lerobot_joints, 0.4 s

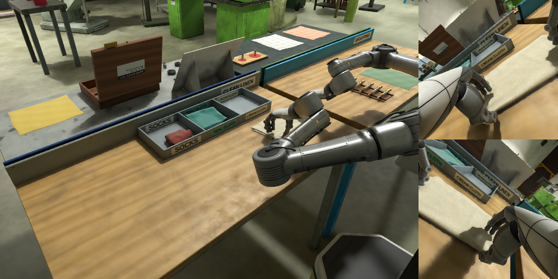R joints 74 45 -67 118 -136 90 -95, 562 -53 37, 8 0 -100, 100 1 8, 50, tips 13 18 134, 25 84 135, 7 84 136, -11 85 132. L joints 50 57 -62 138 28 -92 85, 559 172 34, 9 0 -100, -100 -2 -9, 50, tips 13 -18 134, 25 -83 135, 6 -84 136, -12 -84 131. Torso joints 654. Base. Camera -64 1094 755, 62 -53 -58, -65 -76 -1
{"right_j1.pos": 74.1, "right_j2.pos": 44.6, "right_j3.pos": -66.7, "right_j4.pos": 118.3, "right_j5.pos": -136.4, "right_j6.pos": 90.2, "right_j7.pos": -94.9, "right_grip.pos": 48, "right_thumb_x.pos": 13.1, "right_thumb_y.pos": 17.7, "right_thumb_z.pos": 134.4, "right_index_x.pos": 25.1, "right_index_y.pos": 83.7, "right_index_z.pos": 135.3, "right_middle_x.pos": 6.7, "right_middle_y.pos": 83.6, "right_middle_z.pos": 135.6, "right_ring_x.pos": -11.4, "right_ring_y.pos": 84.5, "right_ring_z.pos": 131.6, "left_j1.pos": 49.6, "left_j2.pos": 57.1, "left_j3.pos": -62.0, "left_j4.pos": 138.2, "left_j5.pos": 27.5, "left_j6.pos": -91.7, "left_j7.pos": 85.5, "left_grip.pos": 48, "left_thumb_x.pos": 13.1, "left_thumb_y.pos": -17.6, "left_thumb_z.pos": 134.4, "left_index_x.pos": 25.0, "left_index_y.pos": -83.4, "left_index_z.pos": 135.1, "left_middle_x.pos": 6.3, "left_middle_y.pos": -83.7, "left_middle_z.pos": 135.6, "left_ring_x.pos": -11.7, "left_ring_y.pos": -84.1, "left_ring_z.pos": 131.4, "t1.pos": 654.1, "forward.pos": 0.0, "left.pos": 0.0, "turn_left.pos": 0.0}

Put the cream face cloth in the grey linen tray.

{"right_j1.pos": 76.1, "right_j2.pos": 46.2, "right_j3.pos": -63.0, "right_j4.pos": 118.0, "right_j5.pos": -130.3, "right_j6.pos": 91.6, "right_j7.pos": -97.5, "right_grip.pos": 48, "right_thumb_x.pos": 13.5, "right_thumb_y.pos": 17.3, "right_thumb_z.pos": 133.9, "right_index_x.pos": 25.2, "right_index_y.pos": 83.8, "right_index_z.pos": 135.3, "right_middle_x.pos": 6.7, "right_middle_y.pos": 83.0, "right_middle_z.pos": 135.6, "right_ring_x.pos": -11.4, "right_ring_y.pos": 84.7, "right_ring_z.pos": 131.6, "left_j1.pos": 52.2, "left_j2.pos": 58.4, "left_j3.pos": -58.9, "left_j4.pos": 139.1, "left_j5.pos": 34.6, "left_j6.pos": -92.0, "left_j7.pos": 83.8, "left_grip.pos": 48, "left_thumb_x.pos": 13.6, "left_thumb_y.pos": -17.6, "left_thumb_z.pos": 134.5, "left_index_x.pos": 24.9, "left_index_y.pos": -83.5, "left_index_z.pos": 135.1, "left_middle_x.pos": 6.5, "left_middle_y.pos": -84.5, "left_middle_z.pos": 135.4, "left_ring_x.pos": -11.6, "left_ring_y.pos": -84.1, "left_ring_z.pos": 131.3, "t1.pos": 661.8, "forward.pos": 0.0, "left.pos": -0.2, "turn_left.pos": 0.0}
